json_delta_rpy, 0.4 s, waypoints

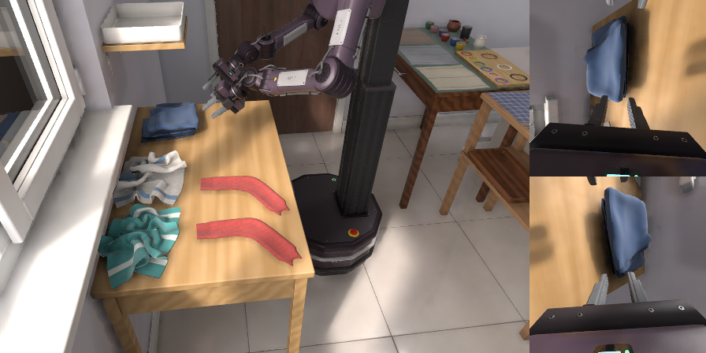R 514 -73 857, 75 18 -63, 64 1 77, 33. L 511 85 856, 75 -16 -64, -65 -1 -76, 33. Base. Camera 447 1342 1577, -8 -77 -64, -99 10 0

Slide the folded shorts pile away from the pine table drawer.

{"right": {"position": {"x": 12.8, "y": 10.4, "z": -36.3}, "rotation": {"roll": 0.1, "pitch": 1.5, "yaw": 0.4}, "grip": 0.08}, "left": {"position": {"x": 8.7, "y": -9.3, "z": -36.0}, "rotation": {"roll": 0.1, "pitch": 1.0, "yaw": 0.0}, "grip": 0.09}, "base": {"forward": 0.0, "left": 0.1, "turn_left": 0.0}}
